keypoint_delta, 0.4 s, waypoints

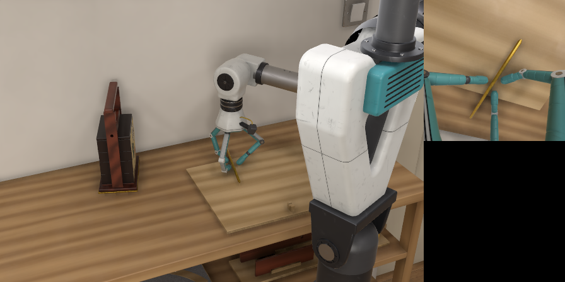R 41 889 1374, 0 100 0, -98 0 -18, 28, tips 0 -21 167, 18 11 167, -18 10 167. Base. Camera 878, -1 50 87, 100 1 0

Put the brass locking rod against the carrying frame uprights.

R500501500488499498513499502t500508500i494496500m506497500
